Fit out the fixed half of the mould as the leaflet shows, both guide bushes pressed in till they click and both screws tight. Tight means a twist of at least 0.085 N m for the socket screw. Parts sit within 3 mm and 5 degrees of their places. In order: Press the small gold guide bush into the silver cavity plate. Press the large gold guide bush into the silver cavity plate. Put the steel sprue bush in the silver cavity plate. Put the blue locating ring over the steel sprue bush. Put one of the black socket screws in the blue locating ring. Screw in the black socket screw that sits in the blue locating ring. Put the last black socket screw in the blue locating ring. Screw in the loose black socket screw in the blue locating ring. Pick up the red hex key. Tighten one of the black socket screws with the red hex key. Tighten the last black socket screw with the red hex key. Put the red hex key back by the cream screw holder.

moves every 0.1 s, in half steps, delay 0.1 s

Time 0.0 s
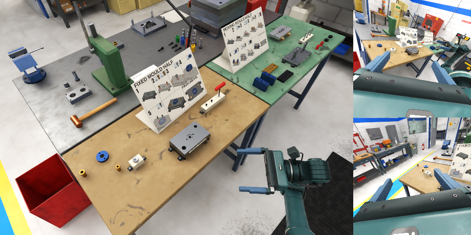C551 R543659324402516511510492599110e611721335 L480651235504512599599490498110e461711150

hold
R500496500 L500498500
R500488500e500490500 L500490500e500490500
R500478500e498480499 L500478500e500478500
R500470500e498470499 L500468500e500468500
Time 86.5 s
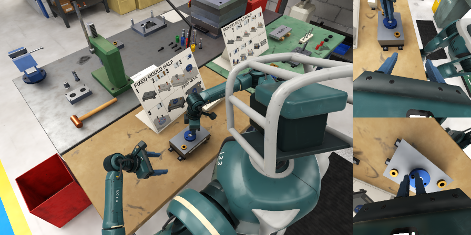C551 R514720403500600500505500400015e584656430 L479705355570564531541500409073e449692266

R500500500500590500500
R500500500500608500500e500504500
R499500504500608500500
R499500504499608502500
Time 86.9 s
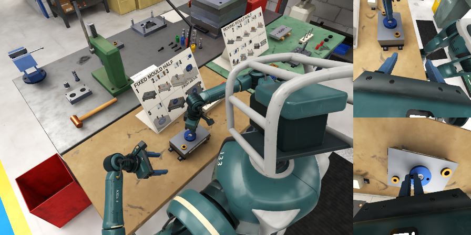C551 R514720403501600500446500416009e584657429 L479705355570564531541500409073e449692267

R499500504499608502500
R499500504502608501500
R499500504502608501500
R499500504501610503500
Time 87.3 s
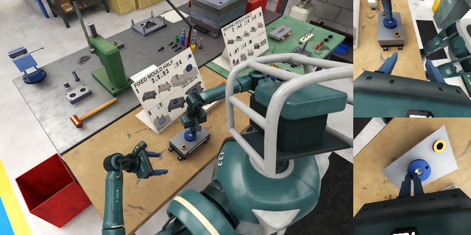C551 R514720403501600500405501470009e584659429 L479705355570564531541500409073e449692267

R499500504499610502500
R499500504499608502500
R499500504502608501500
R499500504502608501500
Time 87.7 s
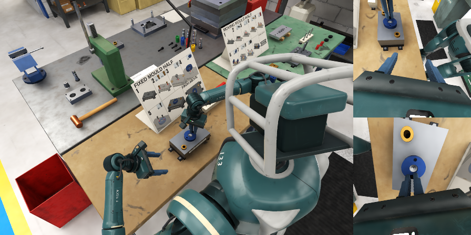C551 R514720403500600499418501557009e585663428 L479705355570564531541500409073e449692267

R499500504502608501500
R499500504501608503500
R499500504501610503500
R499500504502610501500
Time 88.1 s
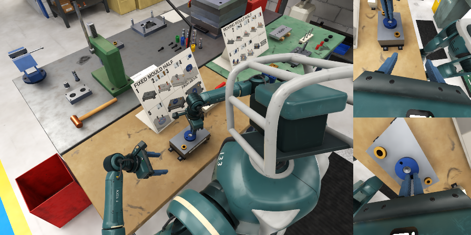C551 R514720403500600499473501596009e586666427 L479705355570564531541500409073e449692267

R499500504502608501500
R499500504502608501500
R499500504502608501500
R499500504502608501500
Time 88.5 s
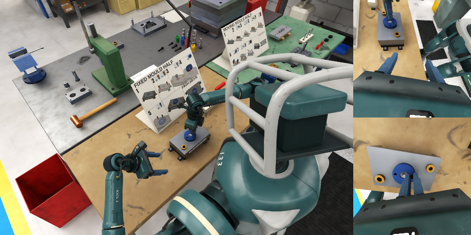C551 R514720403500600500551500586009e586670426 L479705355570564531541500409073e449692267

R499500504501608503500
R501500504501610503500
R501500504502610501500e500514494
R501500504502608501500
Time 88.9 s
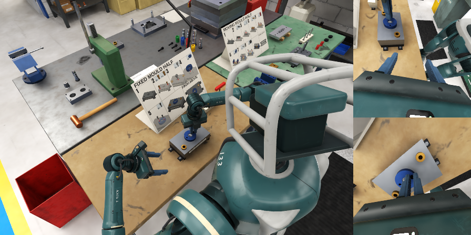C551 R514720403500600500597500524009e586674424 L479705355570564531541500409073e449692267

R501502504502608501500
R501502504500608500500
R501502504500602500500
R501500504502564501500
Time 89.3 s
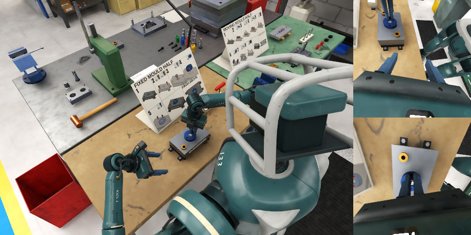C551 R514720403500600500585500447009e586678422 L479705355570564531541500409073e449692267

R501500504503524499500
hold
hold
R501500504500500500513
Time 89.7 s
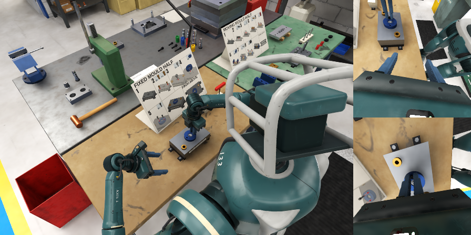C551 R514720403500600500566500425009e585680420 L479705355570564531541500409073e449692267

hold
hold
hold
R501500498502492501500
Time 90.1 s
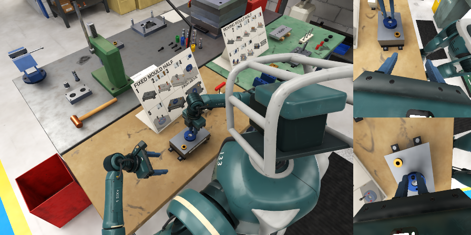C551 R514720403500600500566500425022e586680421 L479705355570564531541500409073e449692267

R500500500500458500500
R500500500500422500500
R500500500500406500500
R500500500501402498500
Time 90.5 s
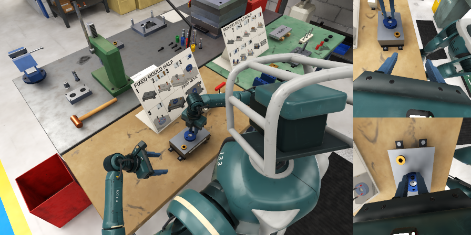C551 R514720403500600500589500455022e586677422 L479705355570564531541500409073e449692267

R500500500501402498500
R500500500500402500500
R500500500498402499500
R500500500499402497500
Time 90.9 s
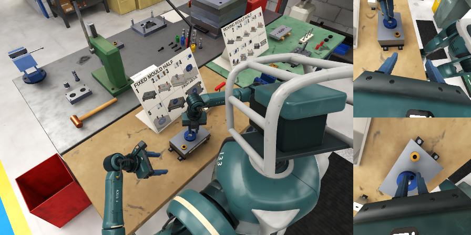C551 R514720403500600501599500517022e586674424 L479705355570564531541500409073e449692267

R499500502500402500500
R499496502500408500500
R503482505500440500500
R507470513500474500500
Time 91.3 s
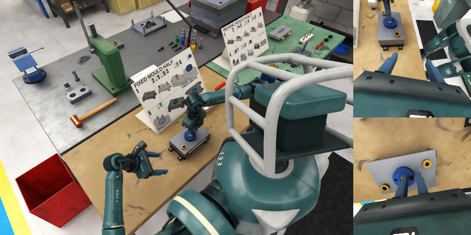C551 R514720403500600500559500581022e586669426 L479705355570564531541500409073e449692267

R513474525500482500500
R520488538500474500500
R525500548500468500500
R527506555500464500500
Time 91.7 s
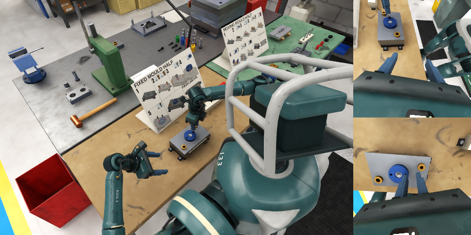C551 R517715410500600500543500590022e592666427 L479705355570564531541500409073e449692267

R529508555500464500500
R529506555500464500500
R529506555501464498500
R528506557500464500500
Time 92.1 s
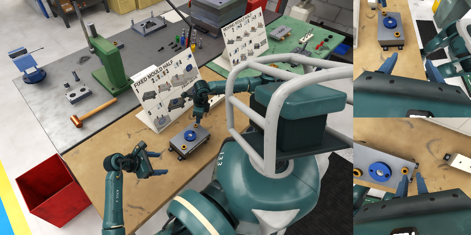C551 R522717420500600500521500598022e598663428 L479705355570564531541500409073e449692267

R528508557500464500500
R529506555500464500500
R527506555500464500500
R529506555502464501500
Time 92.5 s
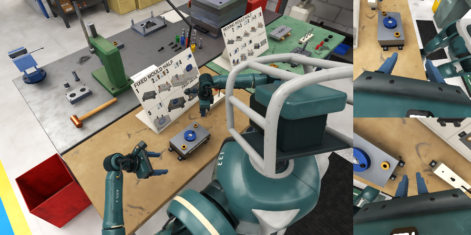C551 R528718432500600499495501600022e604661428 L479705355570564531541500409073e449692267

R529506555502464501500
R529506555501464498500
R528506557501464498500
R528506557500464500500
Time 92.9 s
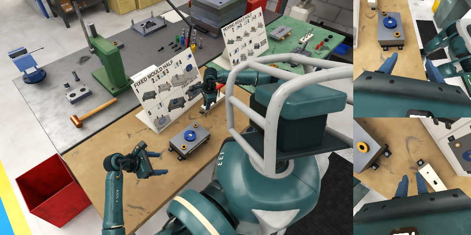C551 R534720446500600500465500594022e608659427 L479705355570564531541500409073e449692267

R529506555500464500500
R527506553500464500500
R525508548502468501500
R522512543502472501500
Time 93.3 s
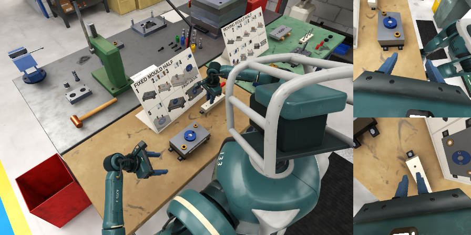C551 R539721456500600499444501583022e609658427 L479705355570564531541500409073e449692267

R516516530501480498500
R509522519501488498500
R505528510500494500500
R503530505
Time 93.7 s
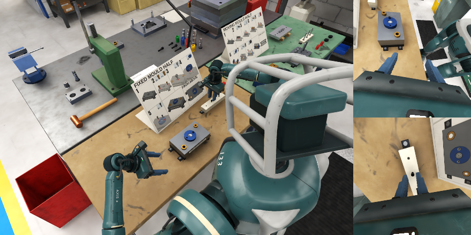C551 R543725463500600500432500573022e608659427 L479705355570564531541500409073e449692267

R499518502
R500506500
hold
hold
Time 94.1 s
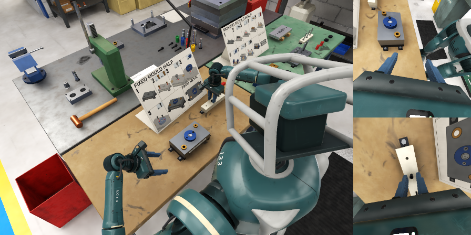C551 R543729464500600499431500573022e608660427 L479705355570564531541500409073e449692267

R500500500500500500485
hold
hold
hold
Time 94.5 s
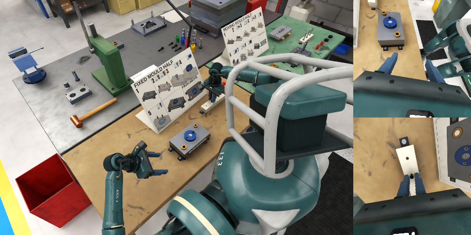C551 R543729464500600500431500573010e608660427 L479705355570564531541500409073e449692267

R500498500
R500492500500500500496
R501482498
R501470498
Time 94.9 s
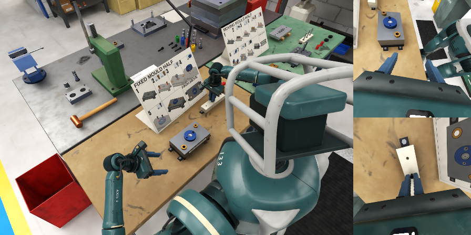C551 R543728464500600500431500573009e608660427 L479705355570564531541500409073e449692267

R500464500
R500474500
hold
hold
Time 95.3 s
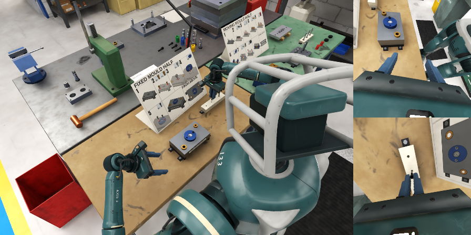C551 R543722464500600500431500573009e609658427 L479705355570564531541500409073e449692267

hold
R492478487500490500500
R482456469500478500500
R475442454500470500500
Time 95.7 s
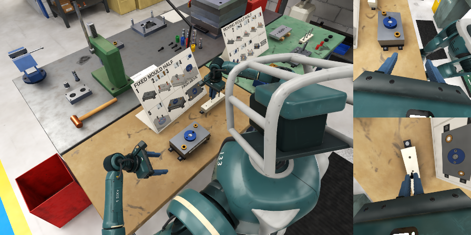C551 R542719462500600500428500569009e609657427 L479705355570564531541500409073e449692267

R467444444500464500500
R462454436500462500500e487482507
R458466428499462497500
R456480421498462499500
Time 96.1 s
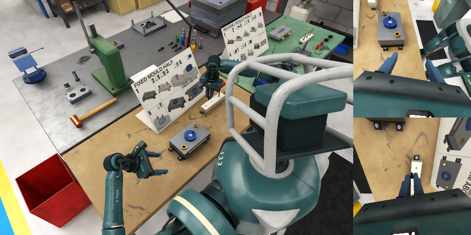C551 R534707447500600500411500545009e608653429 L479705355570564531541500409073e449692267

R450492417500462500500
R449502415500462500500
R450506413498462499500
R450508411498462499500
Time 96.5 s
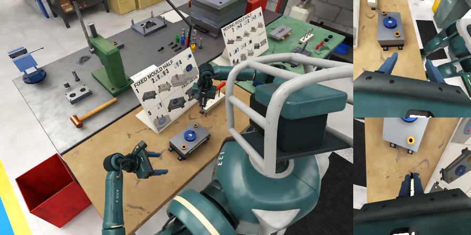C551 R524706429500600500402500517009e600655430 L479705355570564531541500409073e449692267

R450508413500462500500
R447512414500462500500
R449516415500462500500
R451518415500462500500
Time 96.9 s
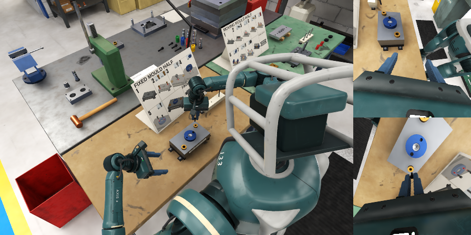C551 R513709410500600500401500489009e586659429 L479705355570564531541500409073e449692267

R457520424500466500500
R465518439498474499500
R476512457497474501500
R486506479499444502500
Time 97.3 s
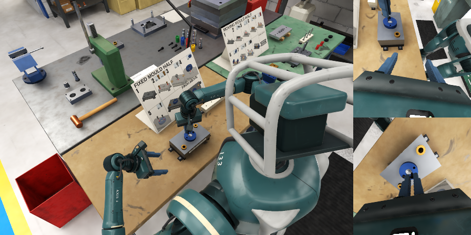C551 R507712397501600500405501469009e577661427 L479705355570564531541500409073e449692267

R496502492500410500500
R500500500501394498500
R500500500500398500500
R500500500500436500500
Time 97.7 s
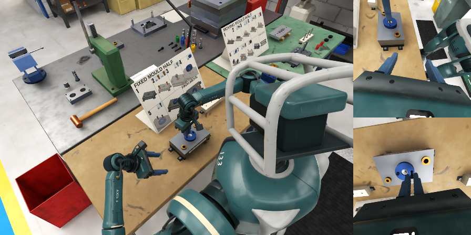C551 R506713395500600500450500413009e574659428 L479705355570564531541500409073e449692267

R500500500500476500500
hold
hold
R501504503
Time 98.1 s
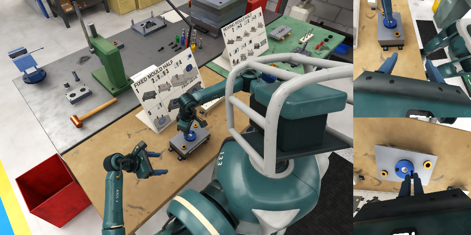C551 R506713395500600500460500408009e574659428 L479705355570564531541500409073e449692267

R501508503
R502512501
R500512500
R500514500
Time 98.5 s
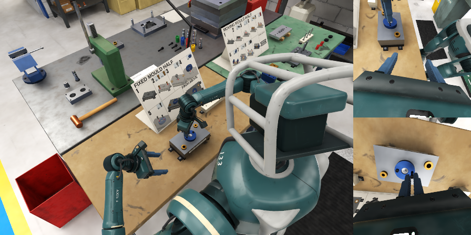C551 R506715395500600500459500409009e575659427 L479705355570564531541500409073e449692267

R500512500
R500508500
hold
hold
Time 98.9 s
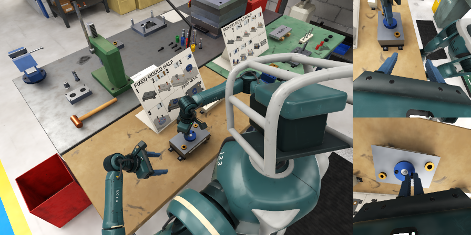C551 R506717395500600500459500409009e575660427 L479705355570564531541500409073e449692267

hold
R500506500
R500512500
R500514500
R500512500500506500500
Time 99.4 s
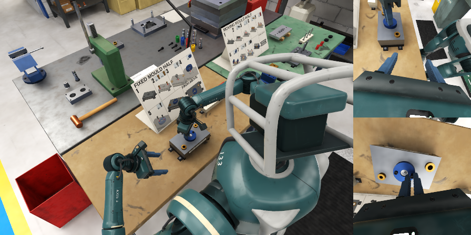C551 R506719395500600500460500409009e575661427 L479705355570564531541500409073e449692267

R502508501500542500500
R501506503500584500500
R502506501500604500500
R502506501500606500500
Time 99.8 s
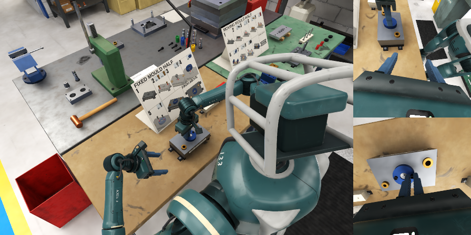C551 R506719395500600500427500432009e575663427 L479705355570564531541500409073e449692266

R502506501500606500500
R502506501500608500500
R502506501500608500500
R502506501499608502500
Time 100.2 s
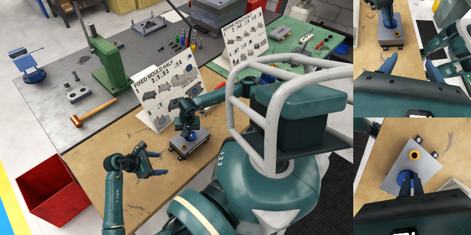C551 R506719395500600500401500513009e575667425 L479705355570564531541500409073e449692266

R499506502499608502500
R499506502500606500500
R499506502500606500500
R499506502499608502500
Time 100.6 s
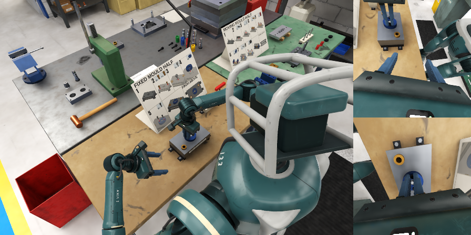C551 R506719395500600500431500573009e576670424 L479705355570564531541500409073e449692267

R499506502499608502500
R499506502500608500500
R499506502500608500500
R499506502500608500500
